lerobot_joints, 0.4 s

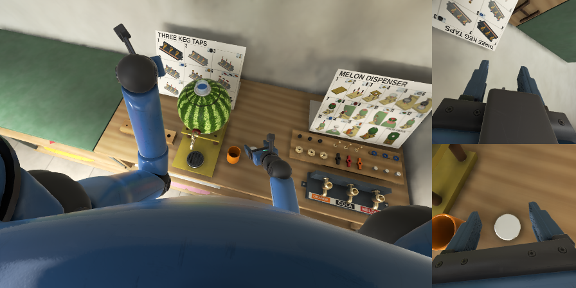R joints -7 -22 111 12 -44 162, 443 -137 76, 68 23 -69, 33 -94 1, 78. L joints -5 14 143 -20 -109 -168, 522 251 417, 72 27 -64, -37 93 -3, 50. Torso joints 742. Base. Camera 89 6 864, 40 4 -91, 9 -100 0
{"right_j1.pos": -7.1, "right_j2.pos": -22.4, "right_j3.pos": 111.0, "right_j4.pos": 12.3, "right_j5.pos": -43.6, "right_j6.pos": 162.2, "right_grip.pos": 83, "left_j1.pos": -5.0, "left_j2.pos": 14.2, "left_j3.pos": 142.8, "left_j4.pos": -20.4, "left_j5.pos": -108.7, "left_j6.pos": -167.7, "left_grip.pos": 53, "t1.pos": 741.5, "forward.pos": 0.0, "left.pos": 0.0, "turn_left.pos": 0.0}

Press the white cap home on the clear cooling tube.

{"right_j1.pos": -7.3, "right_j2.pos": -20.7, "right_j3.pos": 101.4, "right_j4.pos": 14.9, "right_j5.pos": -36.0, "right_j6.pos": 159.5, "right_grip.pos": 83, "left_j1.pos": -5.0, "left_j2.pos": 14.2, "left_j3.pos": 142.8, "left_j4.pos": -20.4, "left_j5.pos": -108.7, "left_j6.pos": -167.7, "left_grip.pos": 53, "t1.pos": 741.5, "forward.pos": -0.1, "left.pos": 0.0, "turn_left.pos": 0.0}
